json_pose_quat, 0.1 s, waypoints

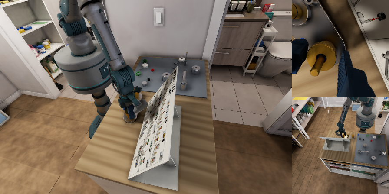R 471 -357 47, 0 0 -100, 73 -68 0, 54. Base. Camera 694 -761 615, -23 68 -70, 97 24 -8
{"arm": {"position": [0.471, -0.357, 0.047], "rotation": [0.001, 0.917, 0.399, -0.002], "gripper": 0.054}, "base": [0.000, 0.000, 0.000]}

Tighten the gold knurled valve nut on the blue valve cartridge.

{"arm": {"position": [0.474, -0.352, 0.047], "rotation": [0.001, 0.863, 0.505, 0.003]}, "base": [0.000, 0.001, 0.000]}
